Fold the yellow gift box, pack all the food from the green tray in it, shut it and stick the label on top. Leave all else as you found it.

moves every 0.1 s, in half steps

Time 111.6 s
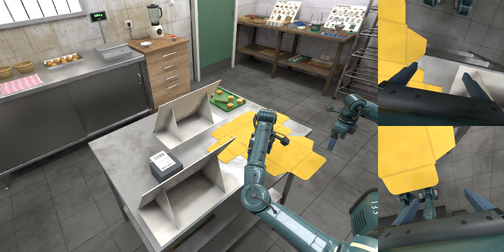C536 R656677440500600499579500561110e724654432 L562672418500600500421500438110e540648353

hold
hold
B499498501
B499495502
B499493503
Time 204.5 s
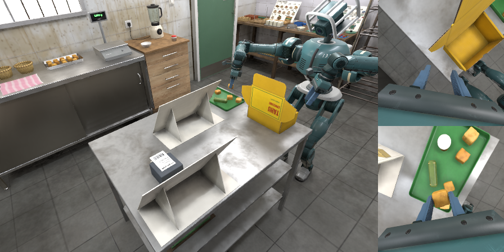C536 R562672590481598503518501598037e591628660 L636644485469595506534505594050e728604481

R601490455500418500500 L495454464496554493500e464492509
R604496431499424502500 L485466465498554493500
R599498411499432502500 L473474463498554493500
R585500395499448502500 L464482465496554493500
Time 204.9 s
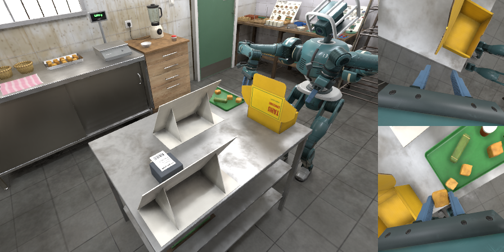C536 R583671575480598492465501594037e590627656 L632636477478596516568504573050e717603484

R567502384499466502500e492486394 L460488470495550495500
R555504376499478502500 L474494482497532497500
R549502374499484502500
R548500372498486501500
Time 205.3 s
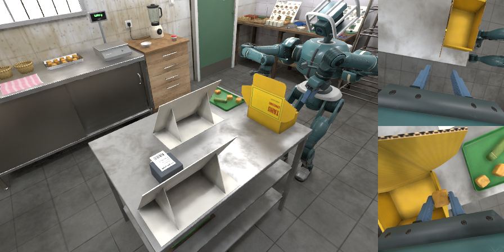C536 R596671548480597489450500587037e590625632 L628635474483597518581503558050e705603488

R545502373498486501500 L501500498500500500500
R543510375499488502500
R540524384499488502500
R524558421498492501500
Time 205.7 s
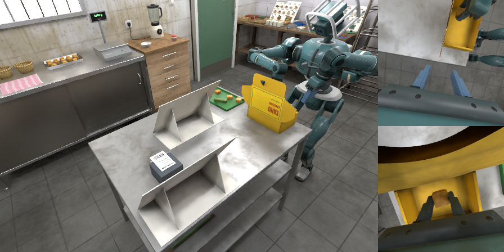C536 R605675523481597487442500581037e598626606 L628635474483597518581503558050e705603488

R504588462498496501500
R493598488
R493588494
R491564495
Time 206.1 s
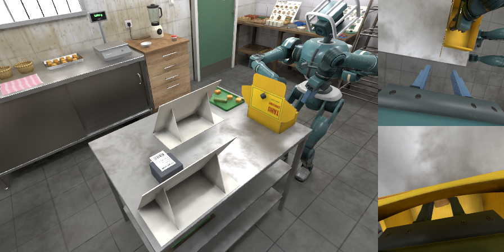C536 R604694520481597486441500581037e600635602 L628635474483597518581503558050e705603488

R489540495499500502510
R493518496
hold
hold
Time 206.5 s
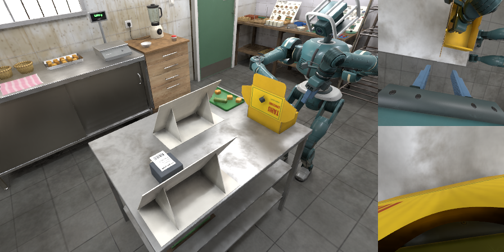C536 R603698519480597486441500581047e601638601 L628635474483597518581503558050e705603488

R500494500
R501464502
R503426503
R510398509
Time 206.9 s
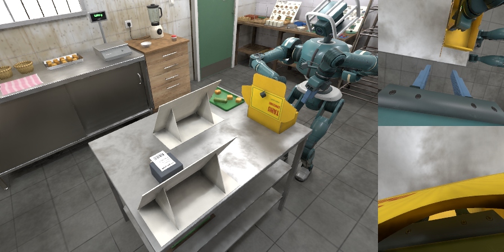C536 R604687520480597486441500581047e600634602 L628635474483597518581503558050e705603488

R513392520501502498512
R493420556501508498500
R468456593501514498500
R452486615501518498500
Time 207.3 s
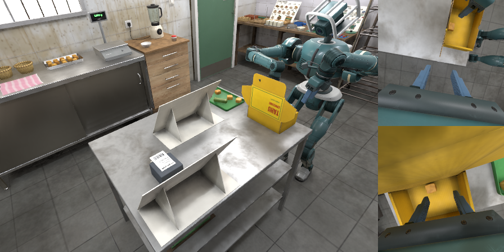C536 R600672534480597487447500585059e596625612 L628635474483597518581503558050e705603488

R448498623501518498500
R447502624501518498500
R447504624502520499500
R443506623502524499500
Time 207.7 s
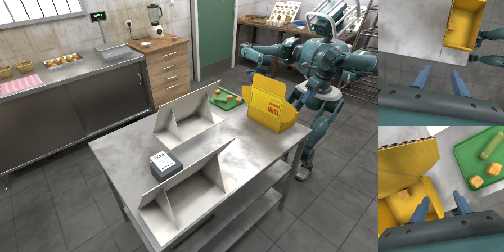C536 R589672560479597490459500591059e589626637 L628635474483597518581503558050e705603488

R440506622501528498500
R432510618501536498500
R424516612502548501500
R414524601502560501500
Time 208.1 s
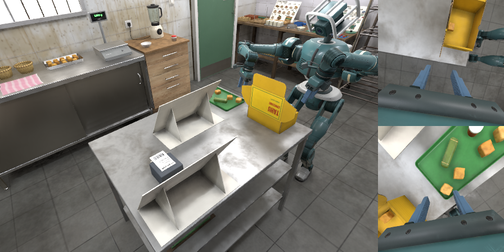C536 R573675584477597497489501599059e591629660 L628635474483597518581503558050e705603488

R413532590502566501500
R432550566501554502500
R458562540501534502500
R478544519499516502500
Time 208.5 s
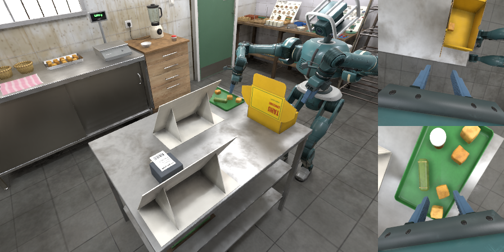C536 R561685597477597506523500597059e593633667 L628635474483597518581503558050e705603488

hold
hold
hold
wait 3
R502498499
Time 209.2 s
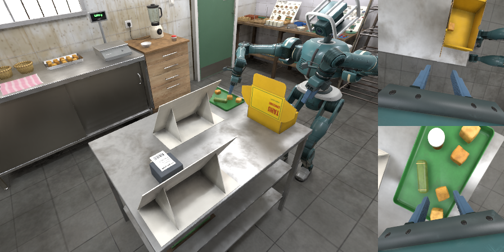C536 R560686597476597505523500597059e593633667 L628635474483597518581503558050e705603488

hold
hold
hold
R498532499500494500500e499502502
R498560499500490500500
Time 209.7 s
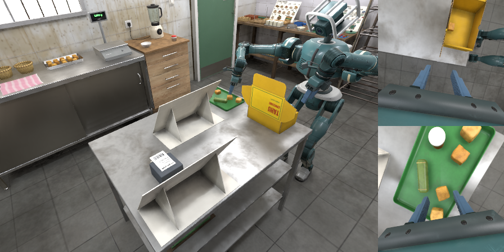C536 R560688597476597505522501598059e593633667 L628635474483597518581503558050e705603488

R499562502
R499546502500498500500
R500524500
hold
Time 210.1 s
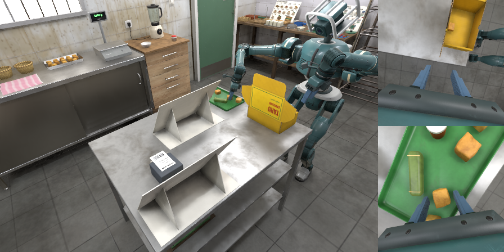C536 R560698597476597504519500598059e593636667 L628635474483597518581503558050e705603488

R500500500
R500500500500500500474
hold
hold
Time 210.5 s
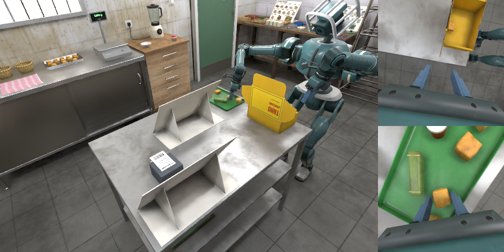C536 R560698597476597504519500598041e593636667 L628635474483597518581503558050e705603488

hold
hold
hold
hold
hold
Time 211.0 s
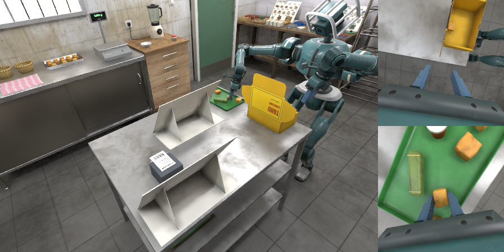C536 R560698597476597504519500598033e593636667 L628635474483597518581503558050e705603488

R500466500
R505432497500496500500
R522416481500480500500
R542422460500462500500
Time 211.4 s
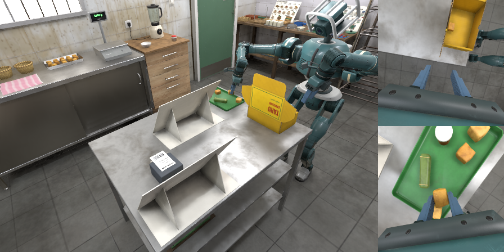C536 R563684594476597502509501600033e593633668 L628635474483597518581503558050e705603488

R561432438501444498500
R576442421501434498500
R577454407500436500500
R571466399500446500500e486478422
